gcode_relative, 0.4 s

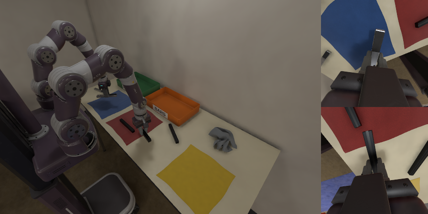R 376 -177 78, 0 -1 -100, 99 -17 0, 19. L 380 264 134, 0 0 -100, -63 -77 0, 21. Base. Camera 41 -716 760, 52 59 -62, 73 -68 -3

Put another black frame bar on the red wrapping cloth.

T1 G91 G1 X13.2 Y71.6 Z0.1 A-0.1 B0.0 C3.7 S0.3
T2 G91 G1 X0.0 Y0.4 Z-0.1 A0.0 B0.0 C0.0 S11.8
